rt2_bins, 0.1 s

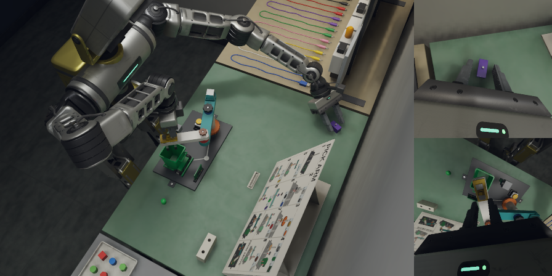R 264 -48 221, 1 0 -100, -59 80 0, 23. L 691 324 27, 64 -30 -71, -43 -90 0, 45. Base. Camera 739 -546 1231, -31 43 -85, 88 48 -7

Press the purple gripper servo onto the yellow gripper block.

0 128 128 128 128 128 128 202 128 128 128 128 128 128 151 128 128 128
